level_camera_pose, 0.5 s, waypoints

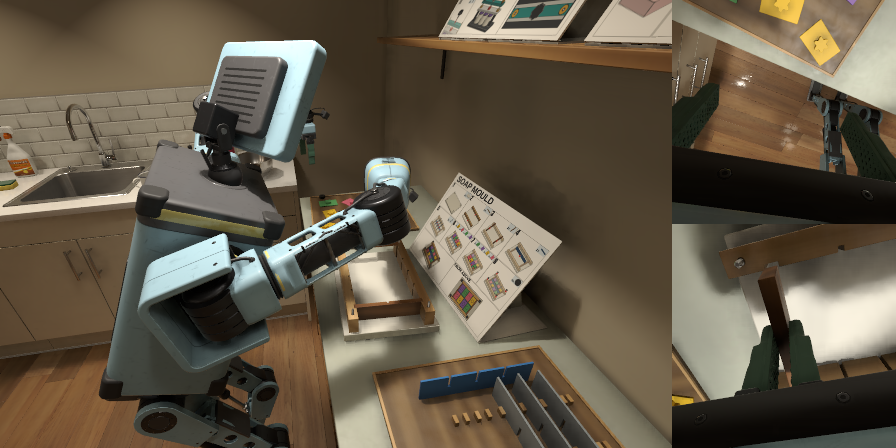R 117 554 898, 0 100 0, 9 0 -100, 11. L -121 394 1202, 0 100 0, 33 0 -94, 110. Base. Camera 674, -2 49 87, 100 4 0
R529639474500600500509500400011 L470598551500600500533500406110 B500500500

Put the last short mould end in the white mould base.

R529640474500600500509500400000
